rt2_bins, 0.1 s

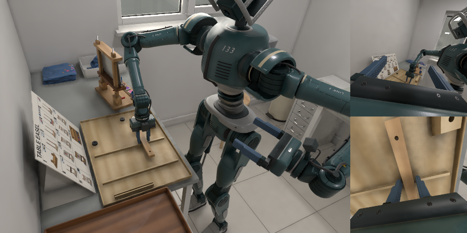R 377 -125 31, 1 10 -100, -99 12 0, 36. L 301 380 443, 34 -93 14, -94 -35 0, 110. Base. Camera 750 706 876, -43 -66 -61, -86 51 6

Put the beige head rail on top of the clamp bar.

0 128 128 128 128 128 128 254 128 128 128 128 128 128 0 128 128 128
